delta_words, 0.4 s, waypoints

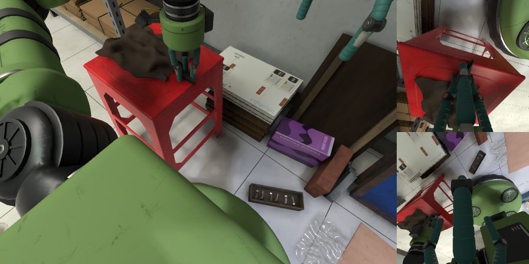R 205 176 275, 0 100 0, 76 0 -65, 102. L -30 340 366, 0 100 0, 7 0 -100, 23. Camera 772, 0 86 51, 100 0 0

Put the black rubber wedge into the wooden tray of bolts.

R right 0 open 1 L right 51 up 31 near 33 tipaway 0 close 23
